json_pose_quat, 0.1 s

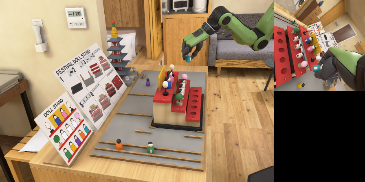R 530 -313 219, 8 -38 -92, 100 1 8, 10, tips 15 30 124, 15 65 125, 7 44 68, -10 41 60. Base. Camera 1096 612 592, -28 -85 -45, -94 35 -7
{"arm": {"position": [0.530, -0.313, 0.219], "rotation": [0.164, 0.696, 0.690, -0.107], "gripper": 0.010, "thumb": [0.015, 0.030, 0.124], "index": [0.015, 0.065, 0.125], "middle": [0.007, 0.044, 0.068], "ring": [-0.010, 0.041, 0.060]}, "base": [0.000, 0.000, 0.000]}

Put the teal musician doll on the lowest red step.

{"arm": {"position": [0.523, -0.280, 0.184], "rotation": [0.195, 0.599, 0.765, -0.135], "gripper": 0.000, "thumb": [0.015, 0.034, 0.124], "index": [0.015, 0.061, 0.124], "middle": [0.007, 0.044, 0.069], "ring": [-0.010, 0.041, 0.061]}}
